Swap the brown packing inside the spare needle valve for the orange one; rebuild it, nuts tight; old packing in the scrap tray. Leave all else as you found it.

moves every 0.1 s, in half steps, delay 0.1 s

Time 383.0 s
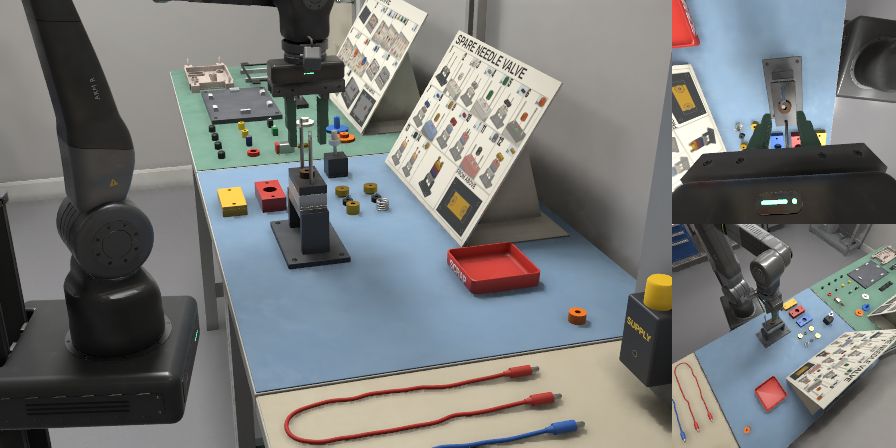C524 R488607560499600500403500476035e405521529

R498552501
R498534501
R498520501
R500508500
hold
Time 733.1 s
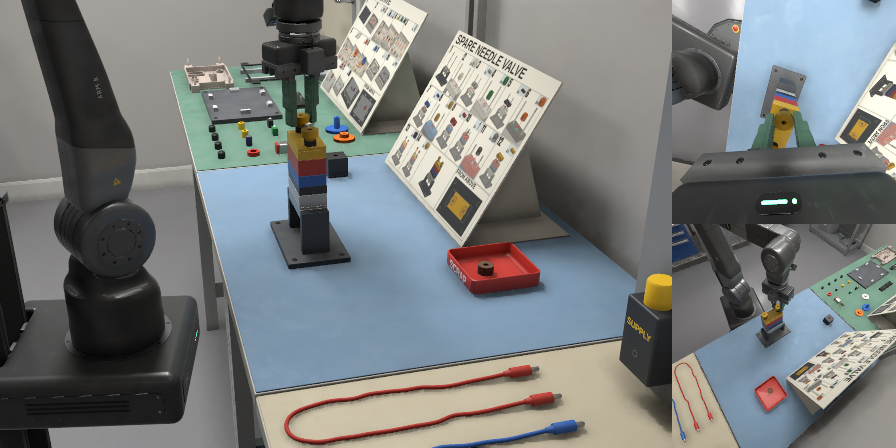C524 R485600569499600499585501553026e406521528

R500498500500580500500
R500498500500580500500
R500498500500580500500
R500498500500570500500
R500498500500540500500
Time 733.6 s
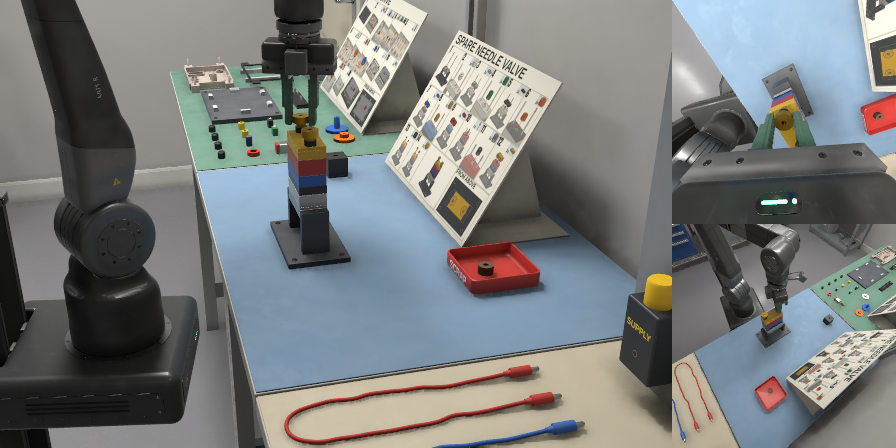C524 R485600569499600500598501481026e406521528

hold
hold
R500500500500500500515
hold
hold
hold
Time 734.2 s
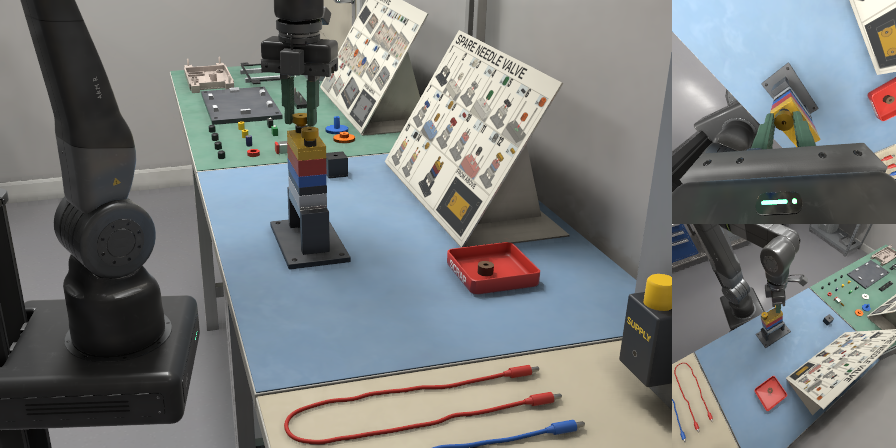C524 R485600569499600500595501470026e406521528

hold
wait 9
R499500498500492500500
R499500498500470500500
R500498500500448500500
R500498500500440500500
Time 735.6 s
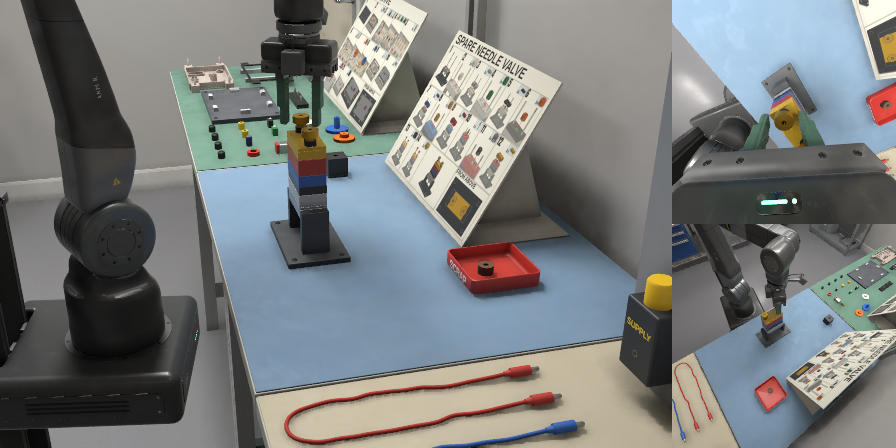C524 R485600569499600500598501480041e406521528

R500500500500438500500
R500500500500438500500
R500500500500438500500
R499500498500438500500
R499500498500438500500
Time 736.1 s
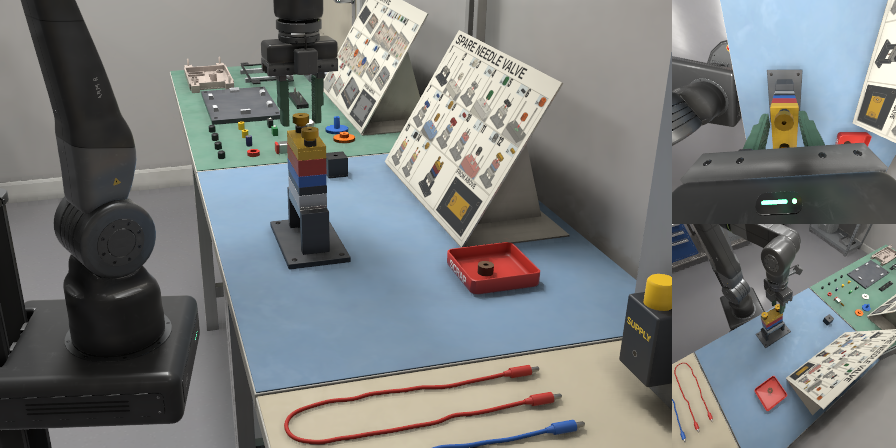C524 R485600569499600499593501537041e406521528

R500500500500440500500
R500500500500440500500
R500500500500438500500
R500498500500438500500
R500498500500438500500
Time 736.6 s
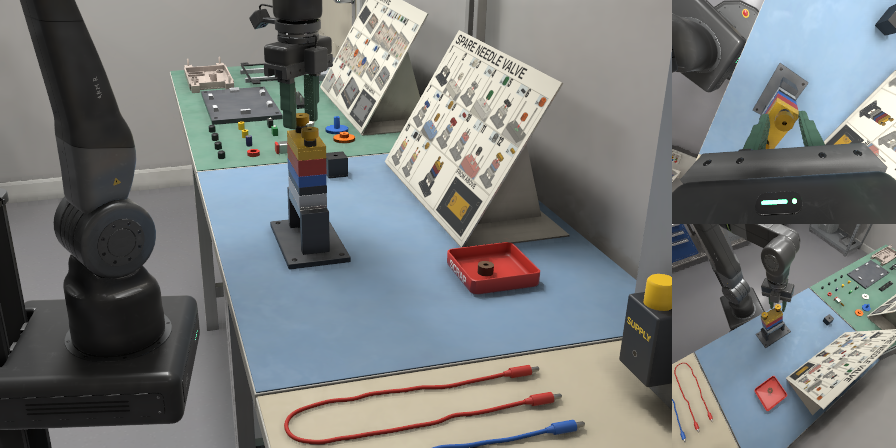C524 R485600569500600499558501582041e406521528

R502500499500438500500
R502500499500438500500
R500500500500440500500
R500500500500440500500
R499500498500438500500
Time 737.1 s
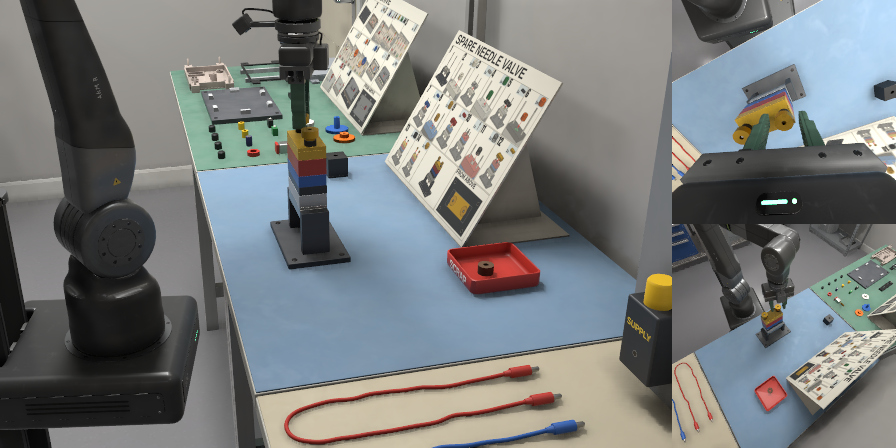C524 R485600569501600499503501600041e405521528

R499500498498438501500
R500498500498438501500
R500500500500438500500
R499500498500440500500
R499500498500440500500
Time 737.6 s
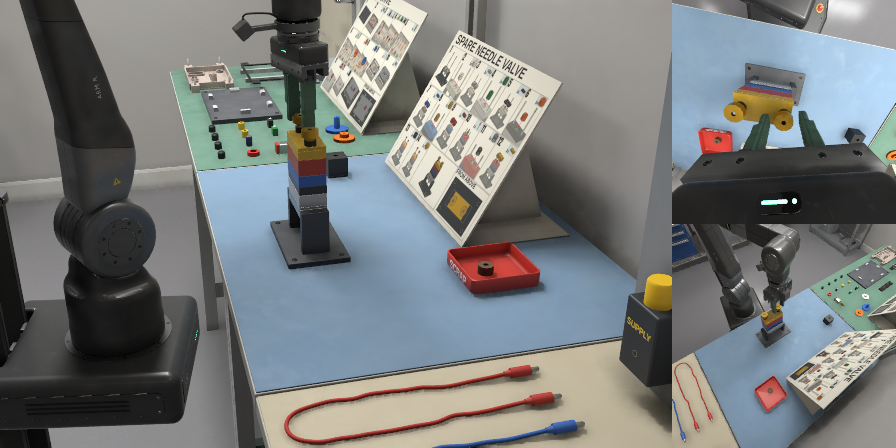C524 R485600569501600499447501585041e405521528

R502500499500438500500
R502500499500438500500
R500498500500438500500
R500498500500446500500
R500500500500470500500
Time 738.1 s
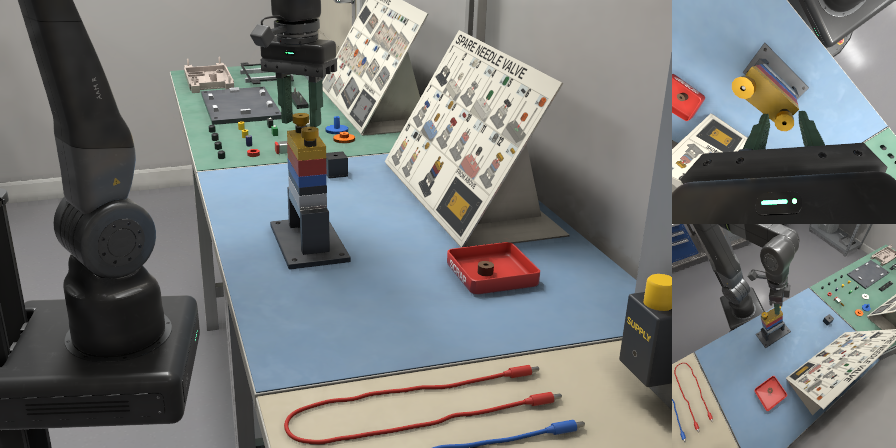C524 R486600569501600500409501542041e405521527

hold
hold
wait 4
R500500500500500500497
hold
hold
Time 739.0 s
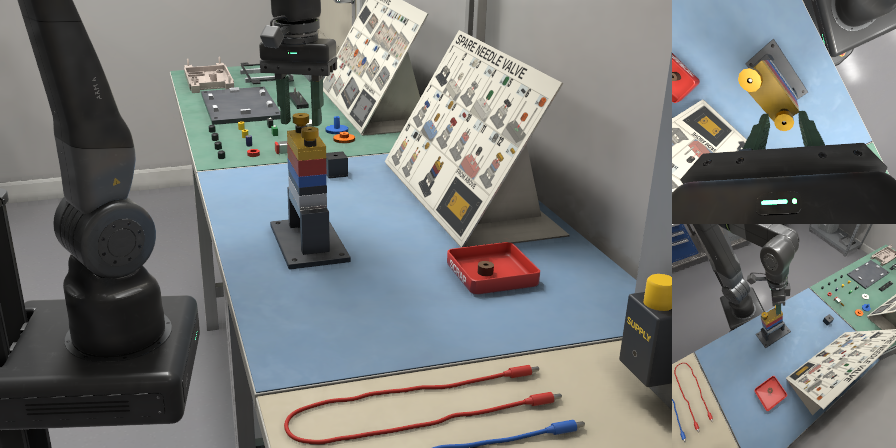C524 R486600569501600500405501530041e405521528

hold
R499498498500500500497
hold
R500500500500500500497
hold
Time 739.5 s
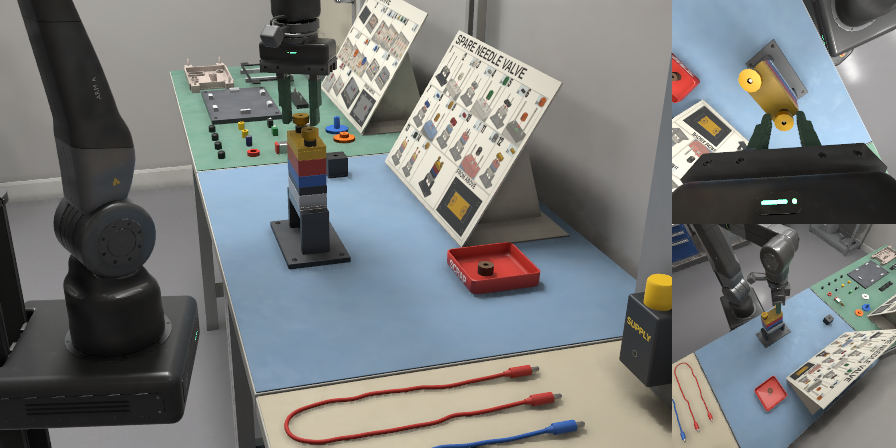C524 R485600569501600500405501530032e405521527

R500500500500500500497
hold
R499500498500500500497
hold
R499500498500500500497
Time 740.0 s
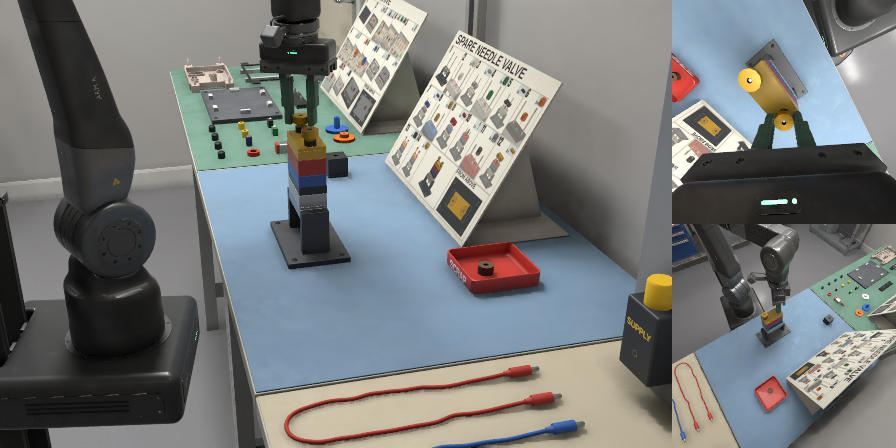C524 R485600569501600500405501530026e405521527

hold
R499500498500500500497
hold
hold
hold
hold
R500500500
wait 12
R502500499500510500500
R502500499500540500500
R502500499500566500500
R499500498500578500500
R499500498500580500500
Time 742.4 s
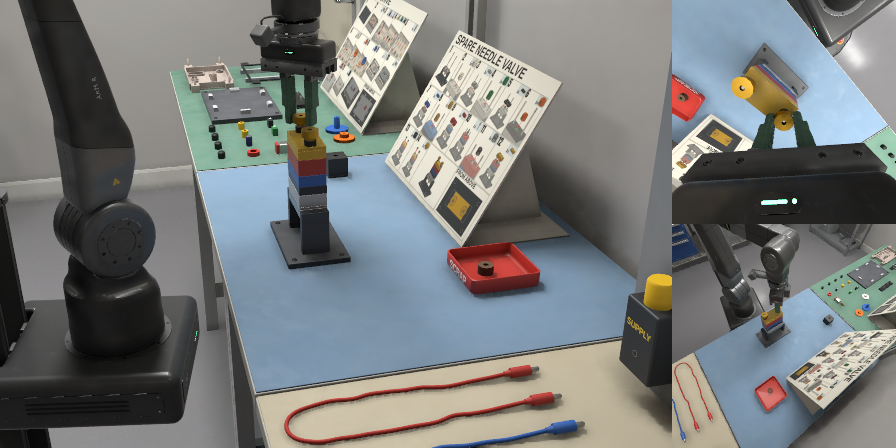C524 R485600569501600499416501554026e405521528

R499500498500580500500
R499500498500580500500
R499500498500580500500
R500500500500578500500
R500500500500578500500
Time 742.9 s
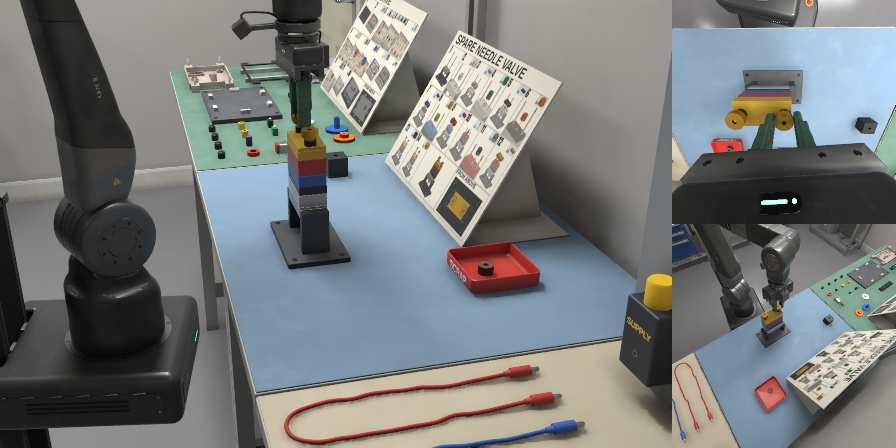C524 R485600569500600499476501597026e406521528

R500500500500580500500
R500500500500580500500
R500500500500580500500
R500500500500580500500
R500500500500580500500
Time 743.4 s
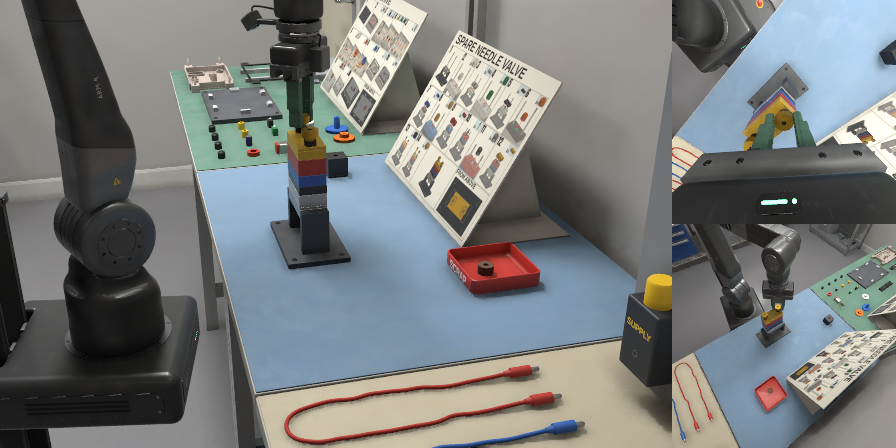C524 R485600569499600499548501588026e406521528

R500500500499578498500
R500500500499578498500
R500500500500580500500
R500500500500580500500
R500500500500580500500
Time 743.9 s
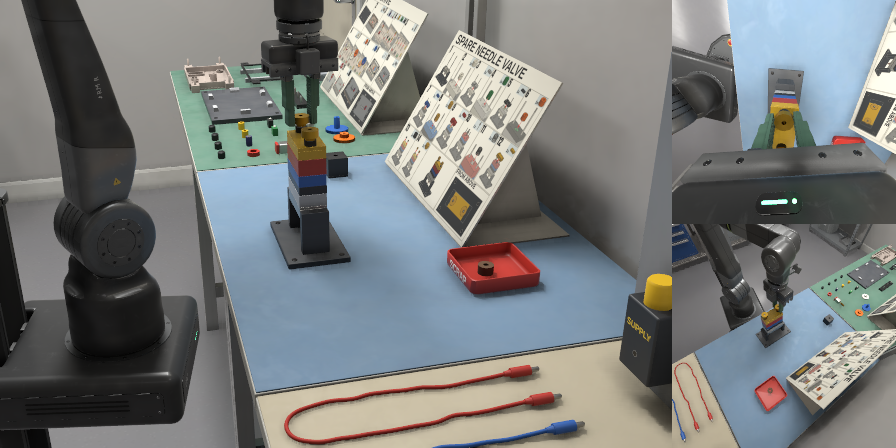C524 R485600569499600499595501532026e406521528

R500500500500580500500
R500500500500570500500
R500498500500540500500
R500498500502512499497
hold
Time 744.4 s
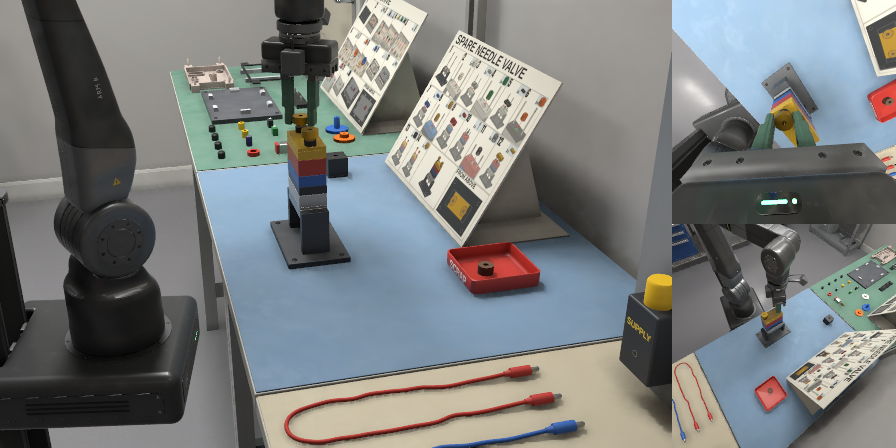C524 R485600569499600500596501470026e406521528

hold
hold
hold
hold
hold
R500500500500500500515
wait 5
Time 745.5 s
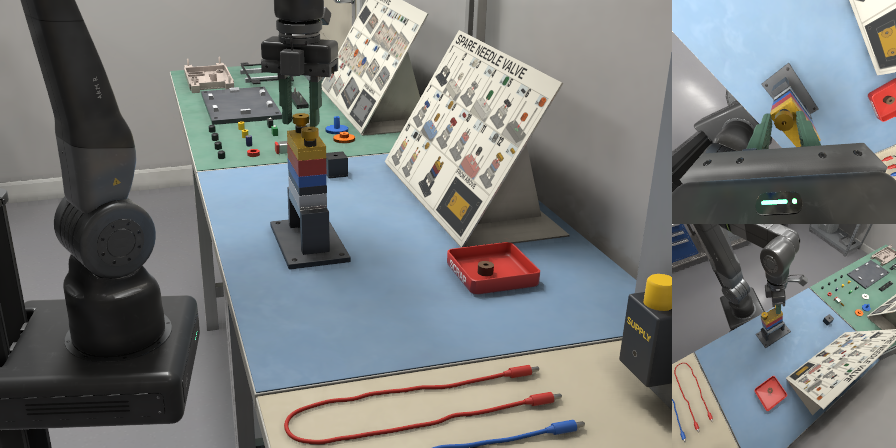C524 R485600569499600500595501470041e406521528

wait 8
R499500498500492500500
R499500498500470500500
R500498500500448500500
R500498500500440500500
R500500500500438500500
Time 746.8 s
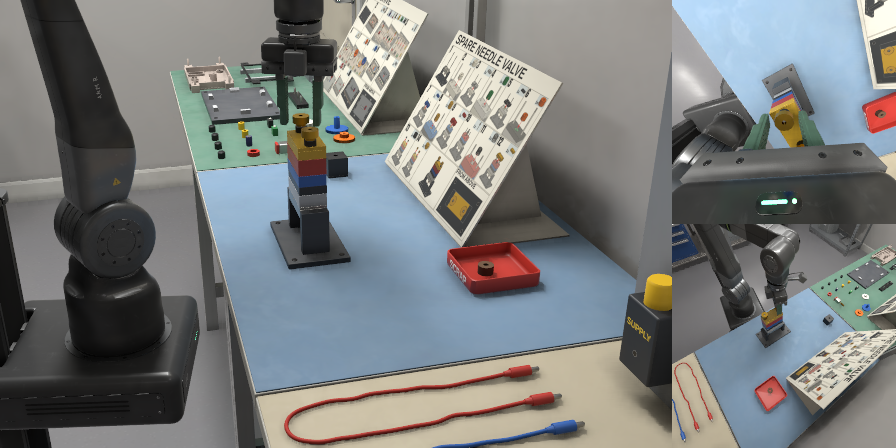C524 R485600569499600500600501491041e406521528

R499500498500438500500
R499500498500438500500
R500500500500438500500
R500500500500438500500
R500500500500440500500
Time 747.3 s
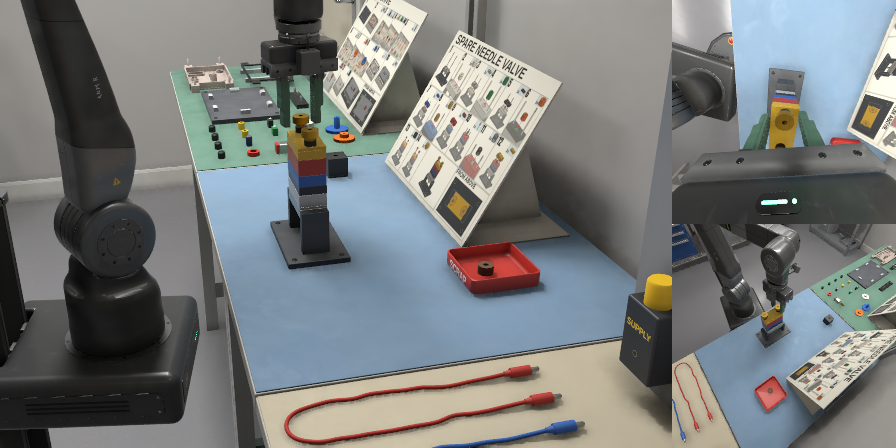C524 R485600569499600499588501547041e406521528

R500500500500440500500
R500500500500438500500
R500500500500438500500
R500498500500438500500
R500498500500438500500
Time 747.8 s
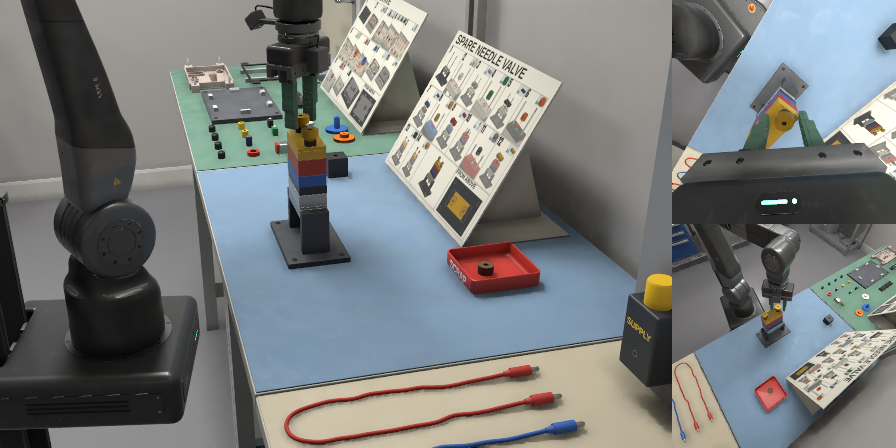C524 R485600569500600499548501588041e406521528

R499500498500440500500
R501500497500440500500
R502500499500438500500
R500500500498438501500
R500500500498438501500
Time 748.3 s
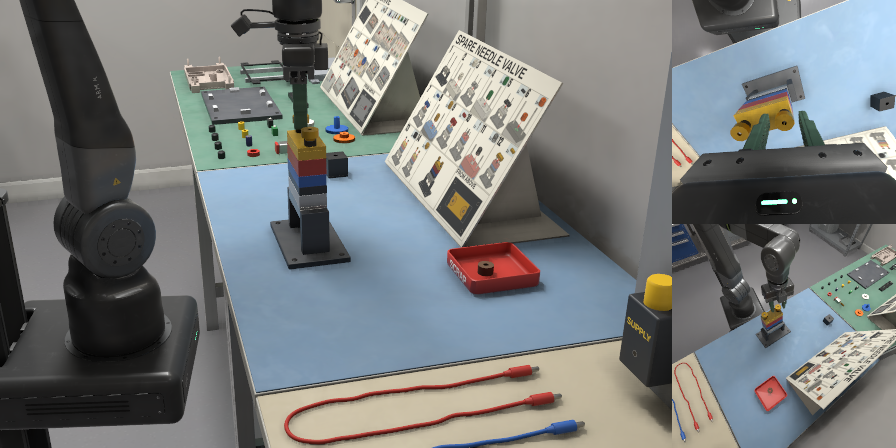C524 R485600569500600499492501600041e405521528

R500500500500438500500
R502500499500438500500
R499498498500440500500
R500498500500440500500
R500500500500438500500
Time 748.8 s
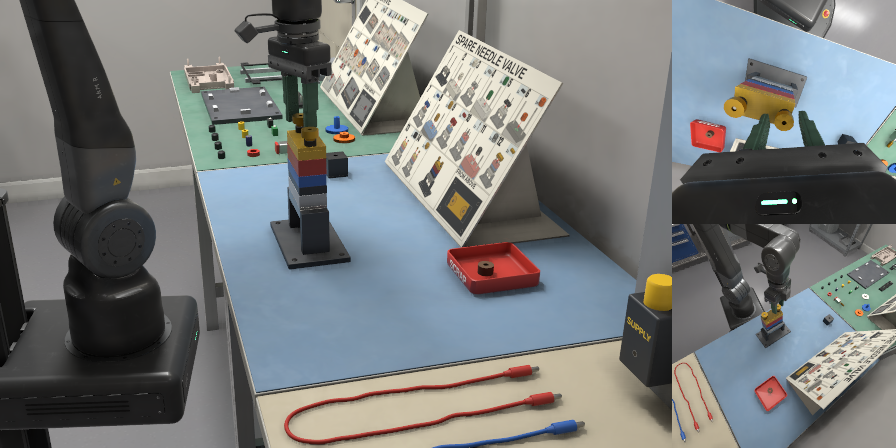C524 R485600569501600499438502579041e405521528

R502500499500438500500
R499500498500438500500
R499500498500446500500
R499500498500470500500
hold
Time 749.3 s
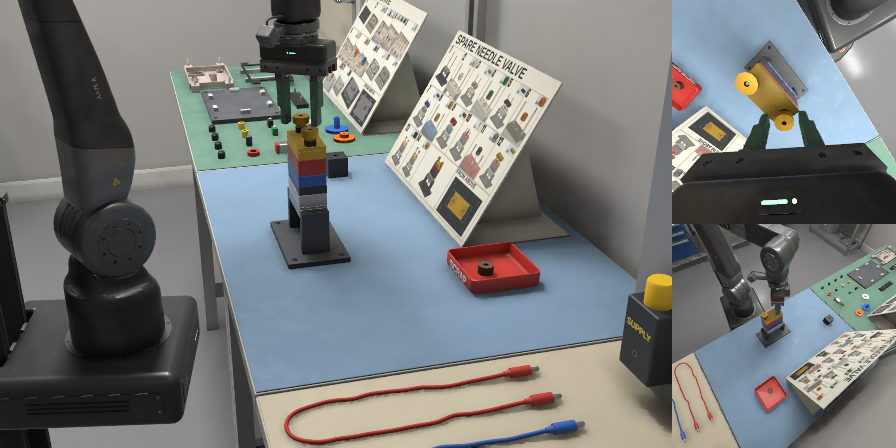C524 R486600569501600499406502534041e405521527

R500500500
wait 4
R500500500500500500497
hold
hold
hold
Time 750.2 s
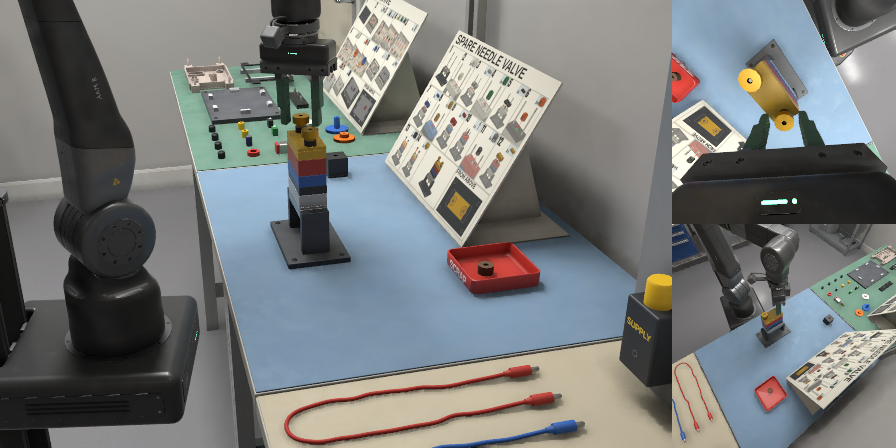C524 R486600569501600499405502530038e405521528

R500498500500500500497
hold
R500500500500500500497
hold
R499500498500500500497
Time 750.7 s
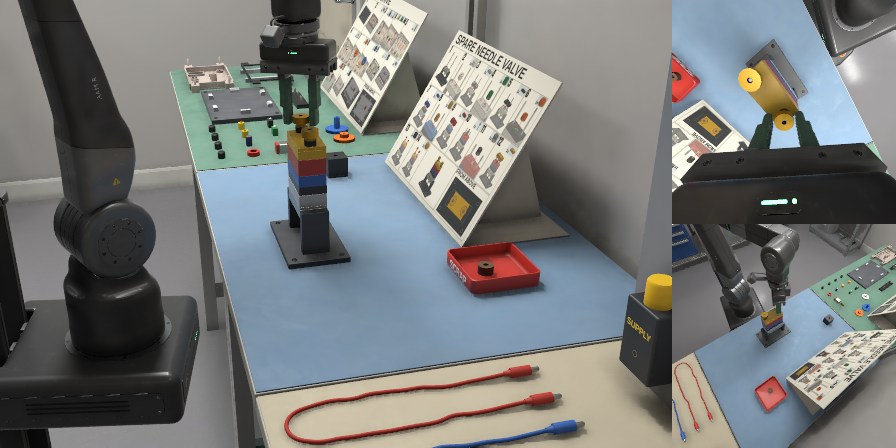C524 R486600569501600499405502530032e405521528

hold
R500500500500500500497
R502500499
R502500499500500500497
hold
R502500499500500500497
